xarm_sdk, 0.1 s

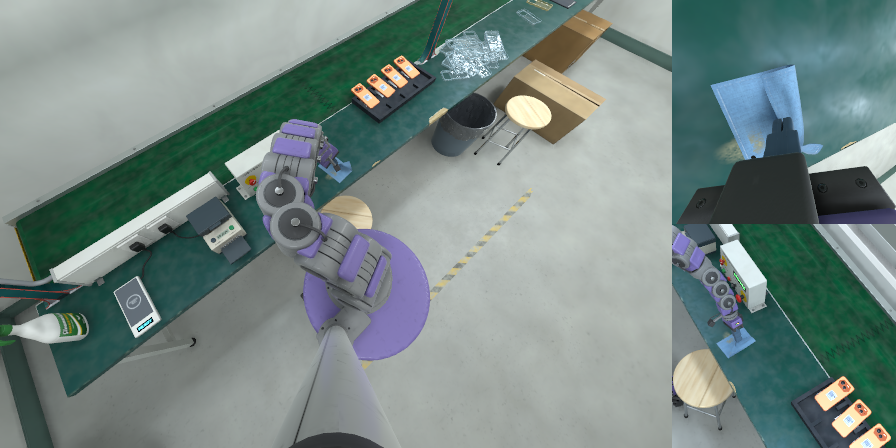R 515 -359 790, 3 -45 -89, 6 -89 45, 0. Camera 16 101 1697, 27 -25 -93, -68 -73 0
arm.set_servo_cartesian([515.3, -359.4, 789.7, 153.1, -0.1, 3.8])
arm.set_gripper_position(3)

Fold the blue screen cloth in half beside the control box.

arm.set_servo_cartesian([512.7, -333.5, 778.5, 157.0, 0.1, 4.3])
arm.set_gripper_position(0)
